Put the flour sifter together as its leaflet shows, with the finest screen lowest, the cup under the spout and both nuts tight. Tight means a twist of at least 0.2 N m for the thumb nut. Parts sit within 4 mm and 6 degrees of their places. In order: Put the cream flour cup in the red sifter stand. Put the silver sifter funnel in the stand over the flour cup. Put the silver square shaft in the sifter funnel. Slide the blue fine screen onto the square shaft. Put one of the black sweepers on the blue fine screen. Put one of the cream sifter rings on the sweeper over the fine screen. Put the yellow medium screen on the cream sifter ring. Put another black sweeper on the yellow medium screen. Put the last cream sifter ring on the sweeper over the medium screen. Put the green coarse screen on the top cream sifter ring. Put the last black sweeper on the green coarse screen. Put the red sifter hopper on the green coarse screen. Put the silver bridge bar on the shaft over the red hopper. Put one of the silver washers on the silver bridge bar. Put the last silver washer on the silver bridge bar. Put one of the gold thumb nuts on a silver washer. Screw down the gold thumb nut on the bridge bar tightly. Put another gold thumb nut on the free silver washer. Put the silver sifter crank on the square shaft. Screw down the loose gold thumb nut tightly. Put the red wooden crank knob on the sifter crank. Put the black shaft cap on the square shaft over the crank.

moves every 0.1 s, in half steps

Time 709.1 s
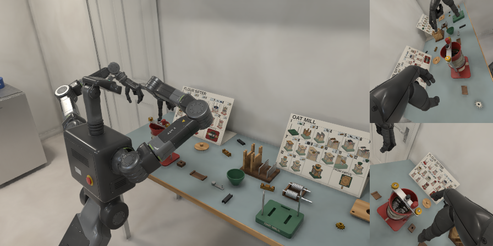C527 R467669603501600504545496589096t515489623i524604625m506605626r490540566l478540558e508634520 L415675663499600501402499519036t515479625i524428626m506428625r490460566l479461560e327649636

R537490419496506501500l500500501
R535490420496506499500
R535492420496506499500
R537496419496506499500
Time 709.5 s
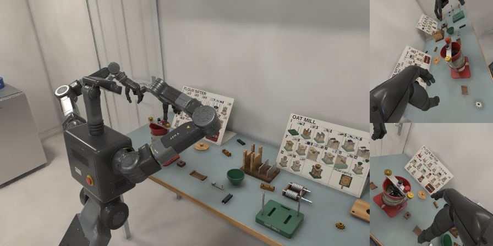C527 R475668587501600502549498587096t515488623i523604625m506607625r490540566l478540559e514634505 L415675663499600501402499519036t515479625i524428626m506428625r490460566l479461560e327649636

R537504419l501499501
R535510420
R535516419
R535516419
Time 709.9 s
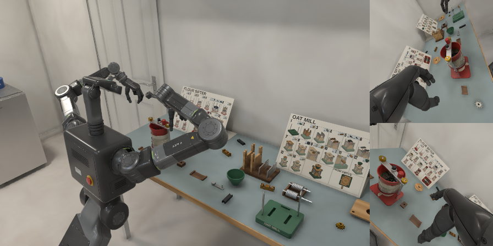C527 R483670570501600501550498587096t515488623i523604625m506607625r490540566l479539560e519640488 L415675663499600501402499519036t515479625i524428626m506428625r490460566l479461560e327649636

R535516420e503532407
R535516422
R531514430
R525510443
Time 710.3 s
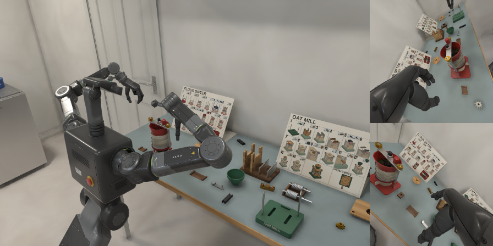C527 R490673555501600501550498587096t515488623i523604625m506607625r490540566l479539560e519647469 L415675662499600501402499519036t515479625i524428626m506428625r490460566l479461560e327650636

R518508460
R512504474
R506502485
hold
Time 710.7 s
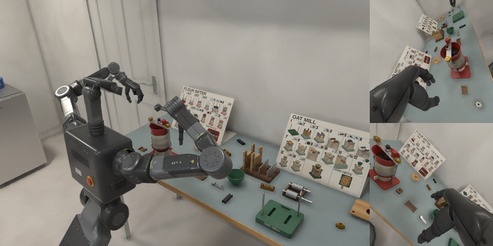C527 R493675549501600501550499587096t515488623i523604625m506607625r490540566l479539560e518651461 L415675662499600501402499519036t515479625i524428626m506428625r490460566l479461560e328650636

R500500498
hold
hold
hold
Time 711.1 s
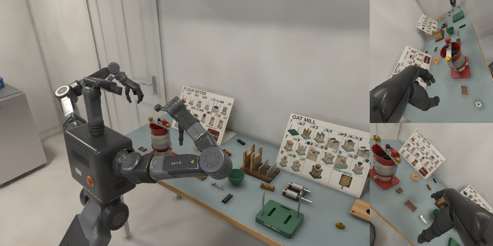C527 R493675548501600501550499587096t515488623i523604625m506607625r490540566l479539560e518651461 L415675662499600501402499519036t515479625i524428626m506428625r490460566l479461560e328650636

hold
R500500500
hold
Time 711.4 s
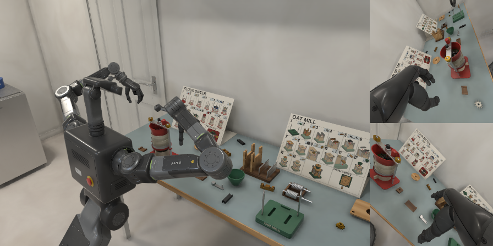C527 R493675549501600501550499587096t515488623i523604625m506607625r490540566l479539560e518651461 L415675662499600501402499519036t515479625i524428626m506428625r490460566l479461560e328650636

hold
hold
hold
hold
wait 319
done
